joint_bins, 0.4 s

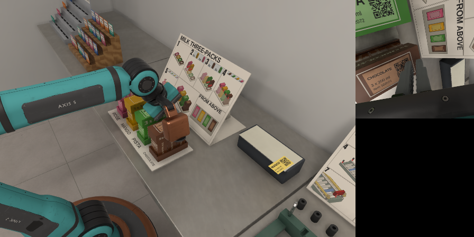R joints 0 -34 127 1 55 88, 432 0 151, 53 1 -85, 85 2 53, 7. Base. Camera 80 -555 694, 42 64 -64, 84 -54 0

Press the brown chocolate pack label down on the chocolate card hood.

128 128 130 128 126 128 19 128 128 128
